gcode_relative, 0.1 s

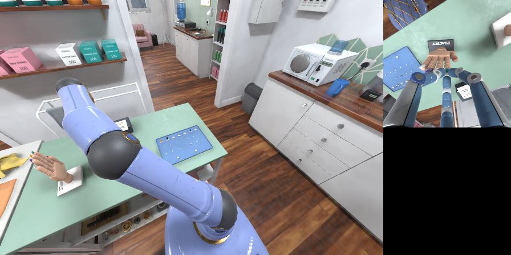R 512 303 267, 0 0 -100, 82 57 0, 7, tips 0 -12 147, 9 6 147, -10 5 146. Base. Camera 13 117 731, 62 -30 -72, -43 -90 0

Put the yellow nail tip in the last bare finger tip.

G91 G1 X3.9 Y-9.1 Z8.4 A0.0 B0.0 C-1.5 S10.7
M100 (thumb) 0.0 -2.4 -0.1
M100 (index) 3.1 1.2 -0.1
M100 (middle) -1.8 2.0 0.0
